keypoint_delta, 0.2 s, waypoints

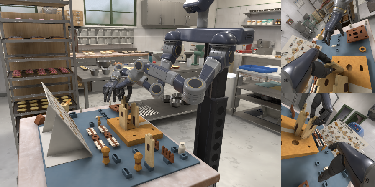R -182 426 1277, -9 95 -30, -28 -31 -91, 96, tips 15 -12 123, 23 106 124, 6 106 125, -10 40 66, -21 39 60. L -83 376 1134, 0 100 0, 89 0 -45, 6, tips 15 -35 124, 24 -55 126, 6 -56 125, -10 -43 56, -22 -42 51. Base. Camera 1448, 0 28 96, 100 -1 0

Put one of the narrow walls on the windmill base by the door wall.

R500500500t500500500i500500500r500500500l500500500 L501501496495499505504499499t502488496i499507498m500504498r500500500l500500500 B500500500
